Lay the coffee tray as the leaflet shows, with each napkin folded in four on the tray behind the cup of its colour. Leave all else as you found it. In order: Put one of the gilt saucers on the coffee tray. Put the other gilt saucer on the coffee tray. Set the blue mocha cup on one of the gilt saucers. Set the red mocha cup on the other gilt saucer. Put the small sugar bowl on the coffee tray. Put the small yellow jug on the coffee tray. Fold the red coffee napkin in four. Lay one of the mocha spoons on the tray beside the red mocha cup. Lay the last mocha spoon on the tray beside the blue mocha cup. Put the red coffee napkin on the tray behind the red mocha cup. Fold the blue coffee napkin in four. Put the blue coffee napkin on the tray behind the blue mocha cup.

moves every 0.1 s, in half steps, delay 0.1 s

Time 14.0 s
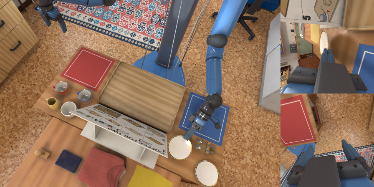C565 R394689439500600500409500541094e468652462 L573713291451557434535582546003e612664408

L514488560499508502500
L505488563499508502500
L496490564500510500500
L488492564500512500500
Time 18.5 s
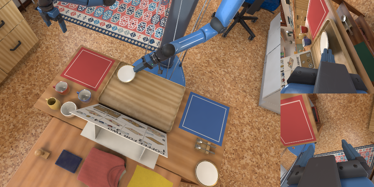C565 R394689439500600500409500541094e468652462 L507721391421558477555582515003e623667437

L500510500
L502512501
L500512500
L500512500
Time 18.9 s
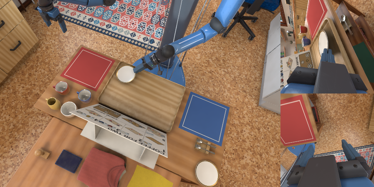C565 R394689439500600500409500541094e468652462 L507723391421557477555582515003e622667437

L500510500
L500510500
L500508500
L500508500
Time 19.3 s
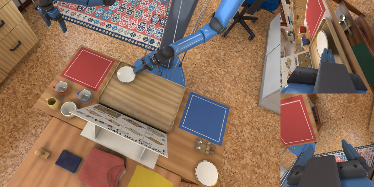C565 R394689439500600500409500541094e468652462 L507725391421557477555582515004e622667437

hold
L500504500
L500504500
L500506500
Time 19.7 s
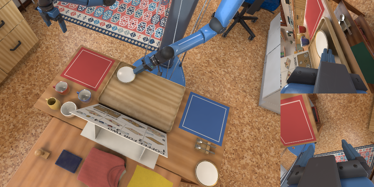C565 R394689439500600500409500541094e468652462 L507726391421557477555582515004e622667437

hold
L497504501
L497506501
hold
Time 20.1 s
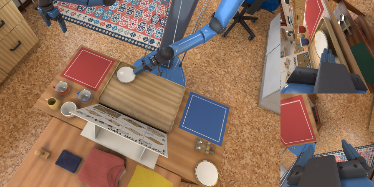C565 R394689439500600500409500541094e468652462 L507726391421557477555582515004e621667437

L500500500500500500500
hold
L500500500503500499500
hold
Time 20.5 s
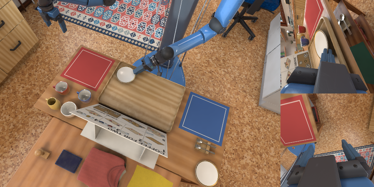C565 R394689439500600500409500541094e468652462 L507726391421557477555582515004e621667437

L500500500
hold
L500500500501500498514
L500500500503500499506
hold
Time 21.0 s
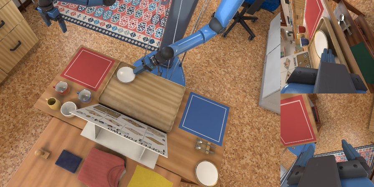C565 R394689439500600500409500541094e468652462 L507726391421557477555582516004e621667437

L500498500
hold
hold
hold
L502498501
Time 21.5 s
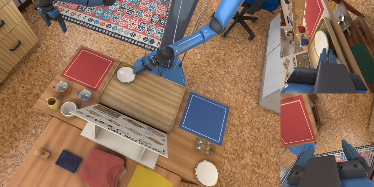C565 R394689439500600500409500541094e468652462 L507726391421558478555582516010e621667437

L506496502
L511496504
L516494504
L516490504
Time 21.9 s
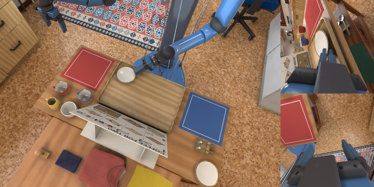C565 R394689439500600500409500541094e468652462 L509725392421558478555582516010e624667438

L515486505500500500505
L515486505
L515484505
L514484503
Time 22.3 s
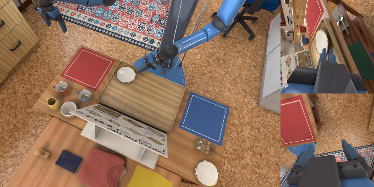C565 R394689439500600500409500541094e468652462 L512722393421558478555582516012e627666440

L512486502
L508492503500500500497
hold
hold
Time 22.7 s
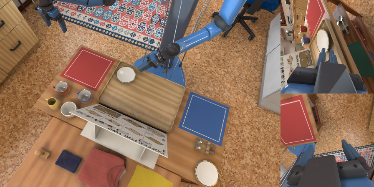C565 R394689439500600500409500541094e468652462 L514720393422558478556582516015e629666441

L498498499499500502507
hold
hold
L508496494500496500500
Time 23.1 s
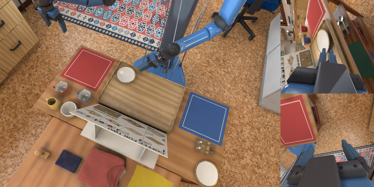C565 R394689439500600500409500541094e468652462 L514720393421557477555582516012e629666441

L516490485500490500500
L521484476501482498500
L529482468501476498504
L536476460500472500500
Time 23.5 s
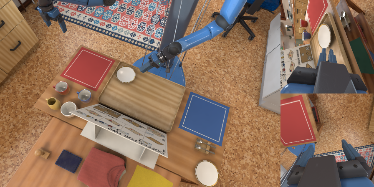C565 R394689439500600500409500541094e468652462 L518717388425558468553582523016e632666442

L542472454500468500500
L547470453500466500500
L547470451500466500500
L547472447498466499500
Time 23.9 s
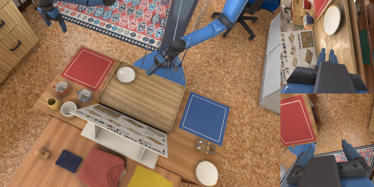C565 R394689439500600500409500541094e468652462 L528711378435558451546581536016e635665445

L546472444498466499503
L546474442500464500500
L546474438500464500500
L546474431501466498500
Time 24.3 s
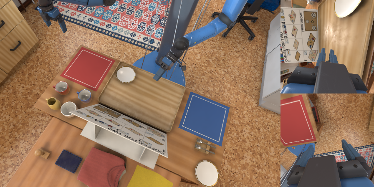C565 R394689439500600500409500541094e468652462 L538705365450558435535582546018e634665446

L545474427501466498497
L545476421500466500500
L545478416498466499500
L544482414499466497500
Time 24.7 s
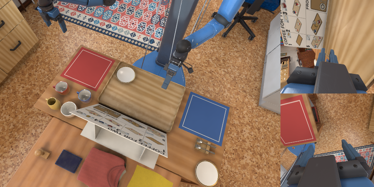C565 R394689439500600500409500541094e468652462 L548700348468558425522581554015e627666444

L542484411501466498500
L542482411500468500500
L541484410500468500500
L541484410500468500500
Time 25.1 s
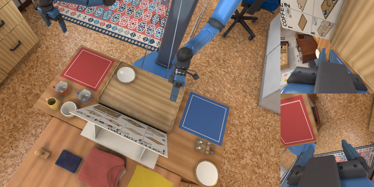C565 R394689439500600500409500541094e468652462 L557696328487558420509581558015e617667436

L541482410500470500500
L540482412501470498500
L540482412501468498500
L540482412500468500500
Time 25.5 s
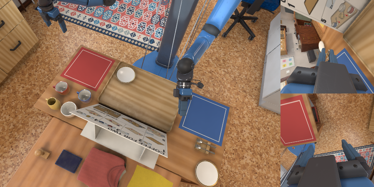C565 R394689439500600500409500541094e468652462 L566692308507558419495581558015e607666422

L540482412500470500500
L541482415500470500500
L542482417500468500500
L540482417500470500500
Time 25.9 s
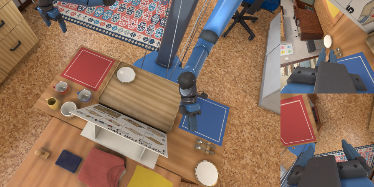C565 R394689439500600500409500541094e468652462 L575688289526558423481581555015e599661404

L540482417501470498500
L538482424501472498500
L530484434500476500500
L527488444500478500500
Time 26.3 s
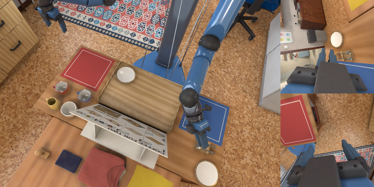C565 R394689439500600500409500541094e468652462 L583685272542558430471582550015e593650386

L521488454500482500500
L516492467501488503500
L512494479501492503500
L506496489500496500500
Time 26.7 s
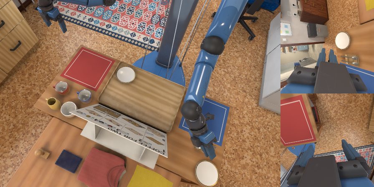C565 R394689439500600500409500541094e468652462 L587683264549559435465581547015e590641375

hold
hold
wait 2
R500502500 L500504500
R500512500e500512500 L500512500e500512500
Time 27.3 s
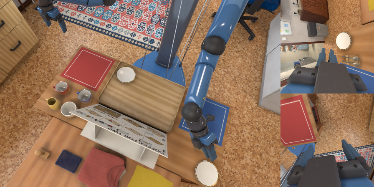C565 R394690439500600500409500541094e468652462 L587683264549558435465581546015e590641375

R500524500e500526500 L500524500e500526500
R500536500e500538500 L500536500e500538500
R500546500e502542501 L500546500e500540500
R500552500e504544501 L500552500e499540497
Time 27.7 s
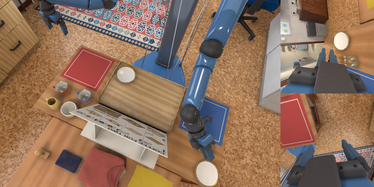C565 R394698439500600500409500541094e468659462 L587692264549558435465581547015e590648375

R502546501e502542501 L500546500e500540500
R502538501e500540500 L500538500e500540500
R500538500e500540500 L500538500e500540500
R500538500e500540500 L500538500e500542500
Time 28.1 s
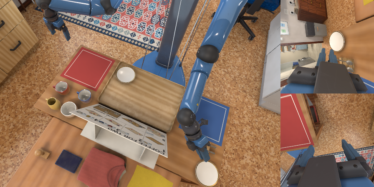C565 R394708439500600500409500541094e468668462 L587701264549558435465581546015e590657374

R500538500e500540500 L500540500e500542500
R500542500e500540500 L499542502e500542500
R500540500e500540500 L502540501e500542500
R500538500e500540500 L502538501e502542501
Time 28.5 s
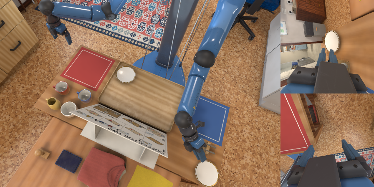C565 R394717439500600500409500541094e468677462 L587711264549558435465581546015e590666375

R499538502e500540500 L500538500e500542500
R501540503e500542500 L500540500e500542500
R502536501e500542500 L500536500e500542500
R500524500e498536499 L500524500e501540503
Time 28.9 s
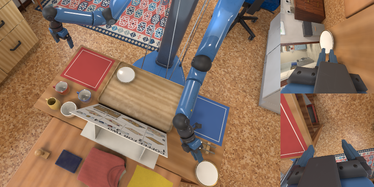C565 R394725439500600500409500541094e468687462 L587719264549558435465581546015e590676375

R500510500 L500512500
R500502500 L500502500
hold
hold
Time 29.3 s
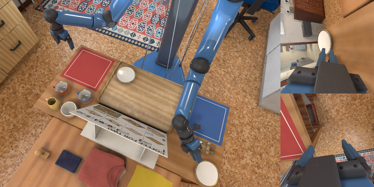C565 R394727439500600500409500541094e468689462 L587721264549558435465581546015e590678375

hold
L500504500
L503506499
L506508496
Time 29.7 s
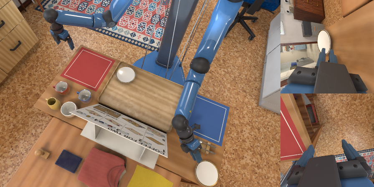C565 R394727439500600500409500541094e468689462 L587721263549558435465581546015e590678374

L506512494
L506516494
L506516494
L506514494
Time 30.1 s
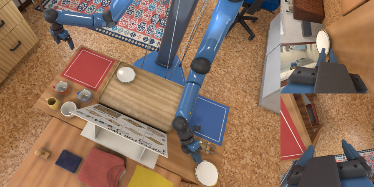C565 R394727439500600500409500541094e468689462 L589725262549558435465581546015e590676373

L504512495
L503510497
L503508497
L503504497
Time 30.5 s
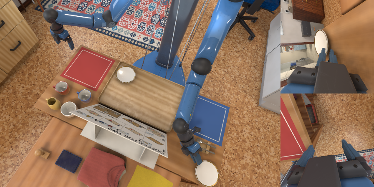C565 R394727439500600500409500541094e468689462 L589727261549558435465581546015e590675371

L504500495
L504500495
L505500493
L505500493
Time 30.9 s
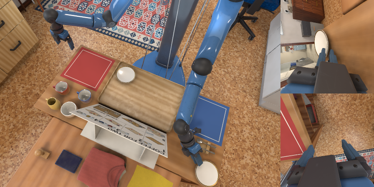C565 R394727439500600500409500541094e468689462 L590727260549558435465581546015e590673370

L504500495
L506500496
L506500496
L504500495
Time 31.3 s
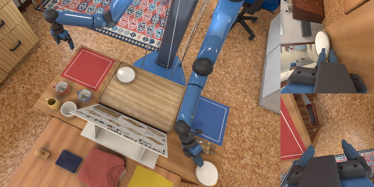C565 R394727439500600500409500541094e468689462 L591727259549558435465581546015e590672369

L504500495
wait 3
L499500502500500500494
hold
L500500500
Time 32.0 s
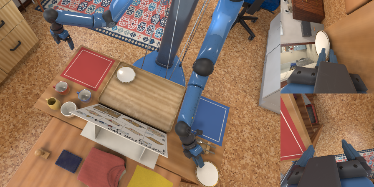C565 R394727439500600500409500541094e468689462 L592727258549558435465581546015e590671368

hold
hold
hold
L502500501500500500492
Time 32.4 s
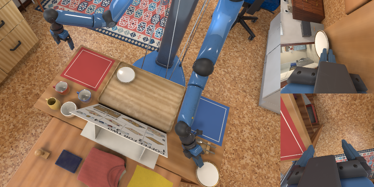C565 R394727439500600500409500541094e468689462 L592727258549558435465581547007e590671368

hold
hold
L500500500
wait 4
L500496500
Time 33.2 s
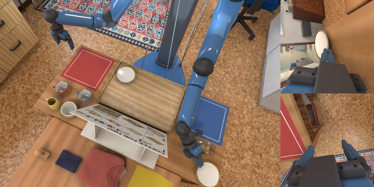C565 R394727439500600500409500541094e468689462 L592727258549558435465581546004e590671368

L499492502
L499490502
L499484502
L499478502
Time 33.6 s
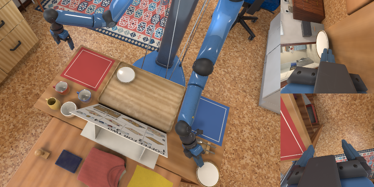C565 R394727439500600500409500541094e468689462 L592725258549558435465581546003e591673369

L499476504
L500478506
L501476509
L500476511
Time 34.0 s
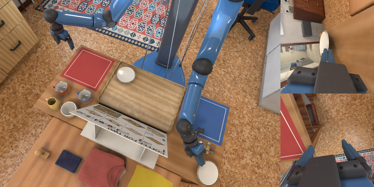C565 R394727439500600500409500541094e468689462 L592720259549559435465581547003e591676371

L499480510
L499482508
L500486506
L501492504
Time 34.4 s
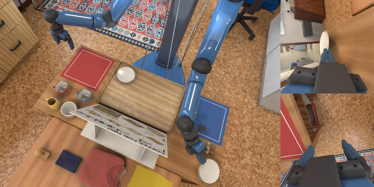C565 R394727439500600500409500541094e468689462 L591716261549559435465581547003e592678374

hold
hold
L500498500499500497500
hold
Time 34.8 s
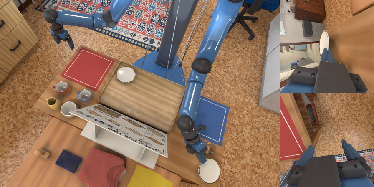C565 R394727439500600500409500541094e468689462 L591716261549558435465581547003e592678374

hold
hold
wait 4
L500492511500502500500
L499488521500504500500
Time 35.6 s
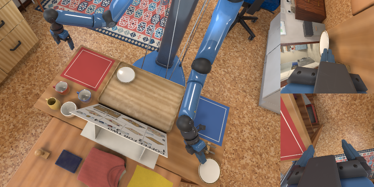C565 R394727439500600500409500541094e468689462 L591715262549558435466582547003e592679375

L497484531498506499500
L498480540498508499500
L496480554500508500500
L492482563500508500500
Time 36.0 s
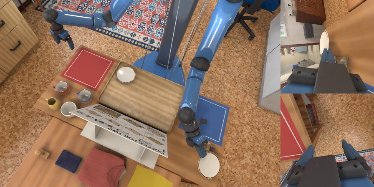C565 R394727439500600500409500541094e468689462 L591712271545558432468581549003e595687384

L489488566498508499500
L485492567498508499500
L483496566500506500500
L483500564500506500500
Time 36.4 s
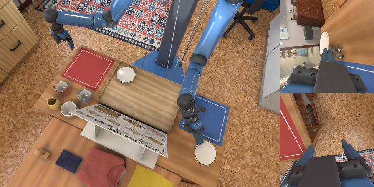C565 R394727439500600500409500541094e468689462 L588710286541558429471582550003e598695398

L483500564500506500500
L483500566500506500500
L480500567501504498500
L481500565499504497500
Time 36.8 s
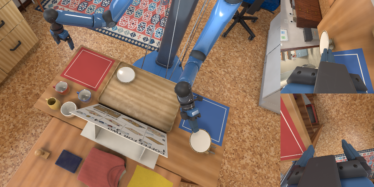C565 R394727439500600500409500541094e468689462 L584710301537558428474582552003e601700409

L481500565500506500500
L480500567500506500500
L483500566500506500500
L483500566500506500500
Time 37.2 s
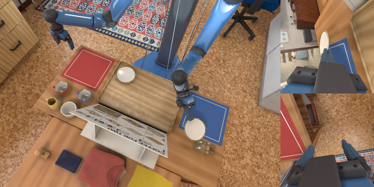C565 R394727439500600500409500541094e468689462 L580710316534558426476582553003e605703420

L481500565500504500500
L479502565500504500500
L478502567500506500500
L478502567498506499500
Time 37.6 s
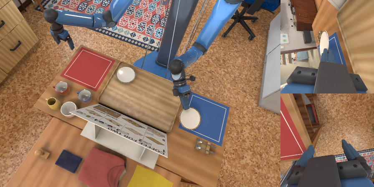C565 R394727439500600500409500541094e468689462 L575710331531558424478582554003e610704428

L477504564498504499500
L475506563500504500500
L473506565
L471504562500504500500
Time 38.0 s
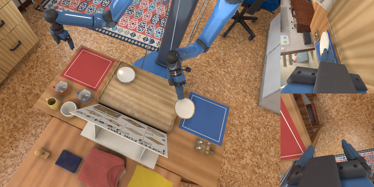C565 R394727439500600500409500541094e468689462 L570711345528557423480582554003e615705434

L470506561500504500500
L470508561500502500500
L470510561500502500500
L468512559500502500500
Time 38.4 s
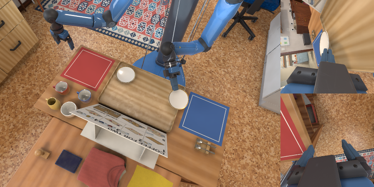C565 R394727439500600500409500541094e468689462 L563712359526557422482582554003e617705435

L471516551500502500500
L474518542
L480522531
L488524521
